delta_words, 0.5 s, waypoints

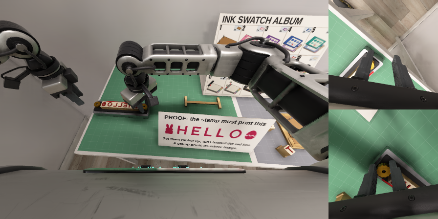R -78 370 236, 0 100 0, -65 0 -76, 24. L -327 338 256, 1 100 0, -44 0 90, 36. Base. Head 0 59. Camera 418, 0 86 52, 100 0 0

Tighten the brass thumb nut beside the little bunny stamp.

R right 0 open 15 L right 0 B500500500
